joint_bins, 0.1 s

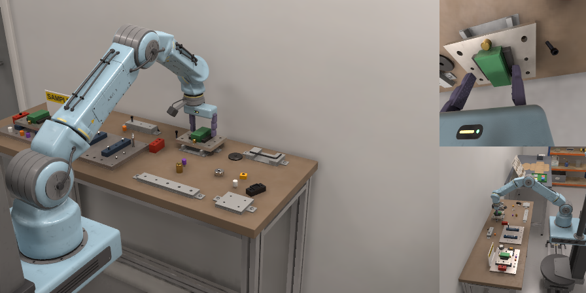R joints 4 52 8 72 -26 66 -11, 692 1 62, 0 0 -100, 2 100 0, 69. Torso joints 529. Base. Camera -611 -850 743, 78 45 -43, 50 -87 0

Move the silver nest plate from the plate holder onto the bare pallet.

128 128 128 128 128 128 128 244 128 128 128 128
